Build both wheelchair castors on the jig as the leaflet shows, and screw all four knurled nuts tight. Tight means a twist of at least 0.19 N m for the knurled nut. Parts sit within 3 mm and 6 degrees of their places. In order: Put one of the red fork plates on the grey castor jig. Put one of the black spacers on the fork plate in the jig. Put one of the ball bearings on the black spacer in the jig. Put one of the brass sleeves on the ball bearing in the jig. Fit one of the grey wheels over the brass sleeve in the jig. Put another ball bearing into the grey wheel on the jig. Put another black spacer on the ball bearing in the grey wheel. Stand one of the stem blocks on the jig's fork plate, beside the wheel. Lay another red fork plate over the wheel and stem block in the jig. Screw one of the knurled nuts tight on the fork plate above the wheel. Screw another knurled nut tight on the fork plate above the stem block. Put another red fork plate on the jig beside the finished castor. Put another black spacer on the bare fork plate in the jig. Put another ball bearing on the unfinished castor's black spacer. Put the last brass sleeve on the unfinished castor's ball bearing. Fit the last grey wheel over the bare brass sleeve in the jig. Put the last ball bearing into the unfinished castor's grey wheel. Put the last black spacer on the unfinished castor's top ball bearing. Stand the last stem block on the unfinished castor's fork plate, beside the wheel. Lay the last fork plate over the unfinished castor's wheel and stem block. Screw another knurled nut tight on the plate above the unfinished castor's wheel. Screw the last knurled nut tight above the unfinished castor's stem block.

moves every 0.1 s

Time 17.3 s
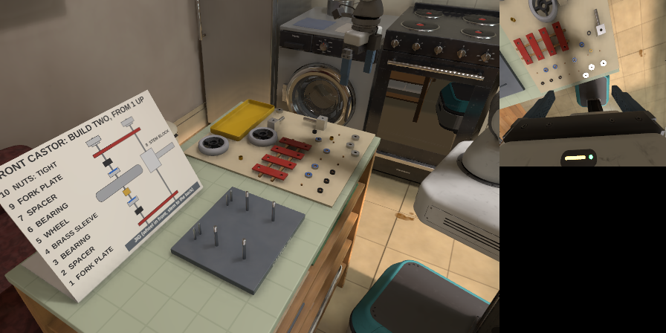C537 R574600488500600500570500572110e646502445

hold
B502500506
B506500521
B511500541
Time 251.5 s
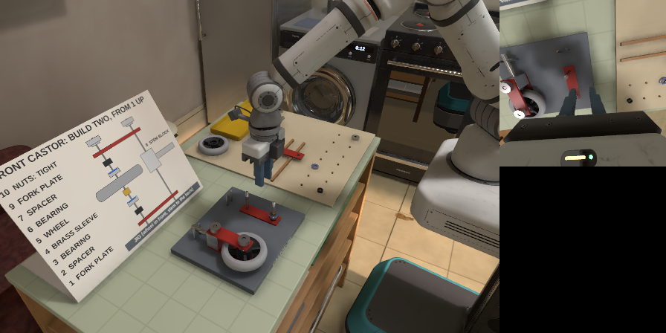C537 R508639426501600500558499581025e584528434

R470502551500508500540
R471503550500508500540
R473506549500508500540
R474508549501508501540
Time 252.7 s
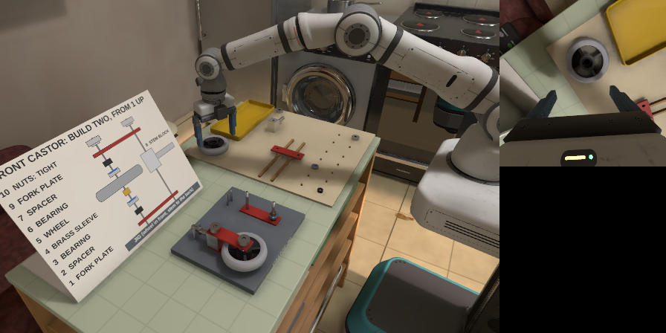C537 R475647484501600500582500557107e562563464

R487510531
R491508521501500500500
R494505512
hold
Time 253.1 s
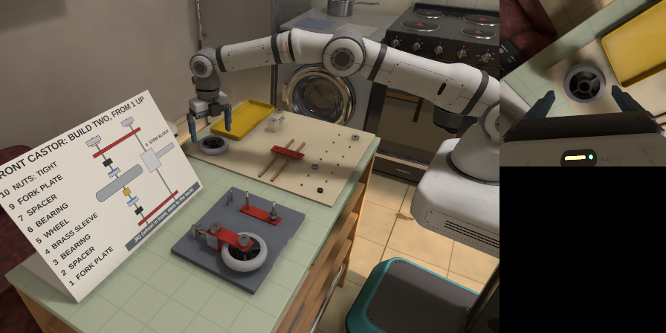C537 R470650494501600500582499557110e558576469

hold
hold
hold
hold
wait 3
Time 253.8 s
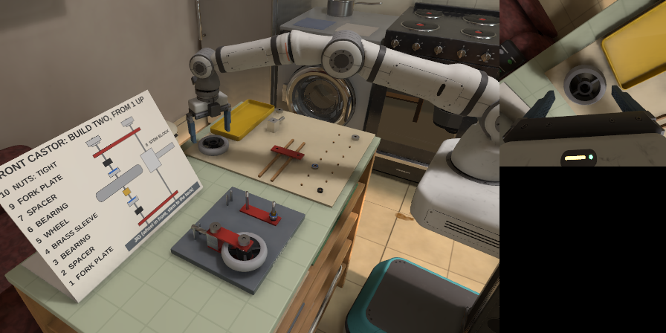C537 R470650494501600500582499557110e558577469

R502504500
R504511501
R505516501
R503517500
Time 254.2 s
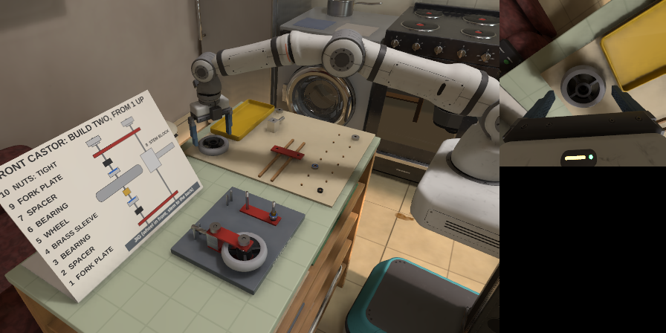C537 R471654495501600500582499557110e558576469

R501515500
R501514500
R500510500500500500479
R500505500
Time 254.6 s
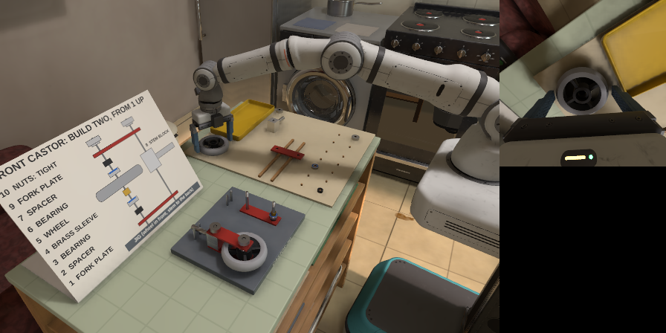C537 R472660495501600500582499557110e558578469

hold
hold
hold
hold
